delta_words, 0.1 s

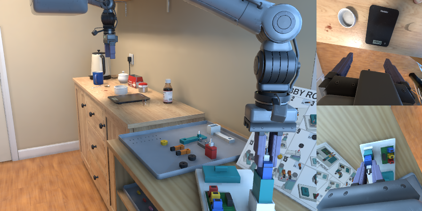R 237 283 587, 0 100 0, -100 0 2, 19. L -279 158 1689, 0 100 0, 42 0 -91, 94. Base. Camera 441, 0 26 97, 100 0 0

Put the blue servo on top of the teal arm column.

R down 6 close 19 L right 0 B500500500
